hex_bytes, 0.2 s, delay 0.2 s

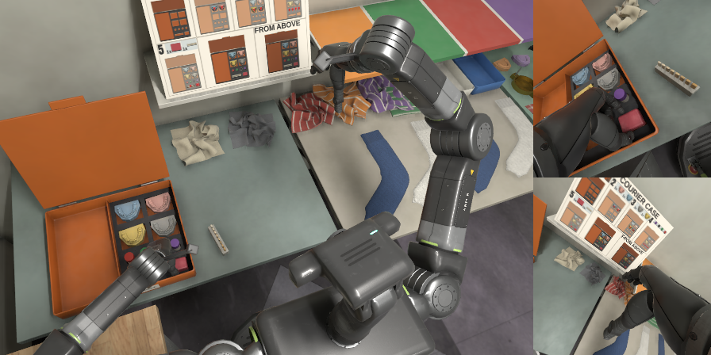R 172 595 589, 0 100 0, -34 0 94, 96, tips 15 -12 123, 21 106 124, 4 106 125, -13 107 122, -28 104 102. L -192 1062 338, 19 97 -13, 34 -19 -92, 24, tips 16 -20 124, 16 -74 126, 7 -44 66, -10 -42 58, -22 -41 52. Base. Camera 1901, 6 86 51, 100 -7 0

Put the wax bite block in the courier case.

8008008008008008000008008008008008008008008008008008008008008008008018087E9800800800BB68008008008008008008008008008008008008007F680F800800800
